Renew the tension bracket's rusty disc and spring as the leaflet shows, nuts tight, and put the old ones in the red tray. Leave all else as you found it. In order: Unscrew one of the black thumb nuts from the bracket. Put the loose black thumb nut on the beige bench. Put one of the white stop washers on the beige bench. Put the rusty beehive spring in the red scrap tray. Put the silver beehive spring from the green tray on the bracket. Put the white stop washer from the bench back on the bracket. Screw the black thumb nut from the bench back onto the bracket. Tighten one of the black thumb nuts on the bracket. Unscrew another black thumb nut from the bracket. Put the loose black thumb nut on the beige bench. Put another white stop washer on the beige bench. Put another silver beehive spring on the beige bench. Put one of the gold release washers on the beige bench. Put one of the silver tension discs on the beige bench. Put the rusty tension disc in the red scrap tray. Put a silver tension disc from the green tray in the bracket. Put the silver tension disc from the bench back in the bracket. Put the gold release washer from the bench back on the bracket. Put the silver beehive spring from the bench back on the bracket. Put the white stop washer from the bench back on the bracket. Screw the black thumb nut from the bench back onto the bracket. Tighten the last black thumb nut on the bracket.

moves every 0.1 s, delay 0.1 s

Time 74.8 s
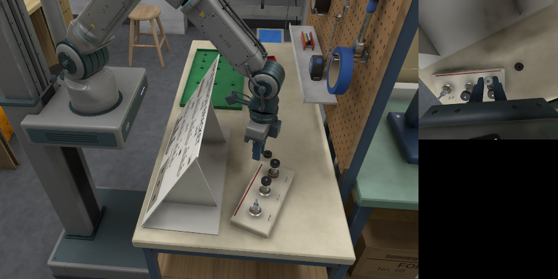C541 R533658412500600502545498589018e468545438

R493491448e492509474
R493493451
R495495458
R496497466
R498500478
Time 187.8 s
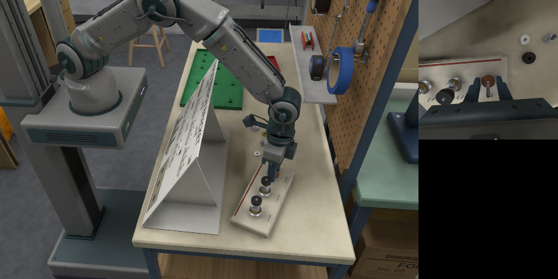C541 R544673411500600502545498589029e479560431

hold
R500499500
R500494500
R500487500
R500479500
R500475500
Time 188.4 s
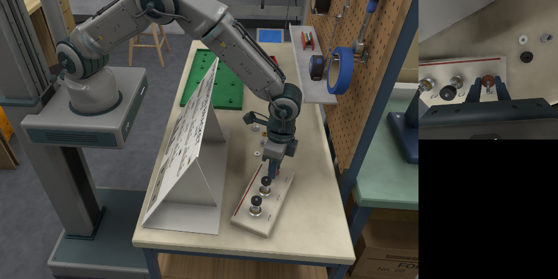C541 R544669411500600502545498590028e477557432

R499474501
R499474503
R499476513500499500500
R499479525500498500500
R499488541500497500500
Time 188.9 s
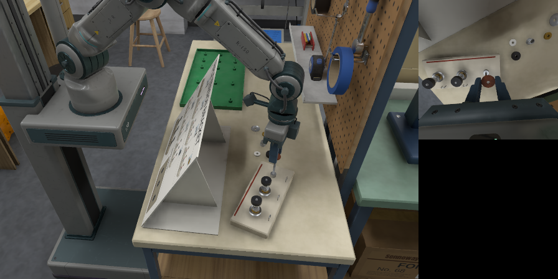C541 R544656416501600502543498590028e473549437

R498496552500496500500e498488520
R498501557500495501500
R499501557500495500500
R499502558501495500500
R500502558501495500500
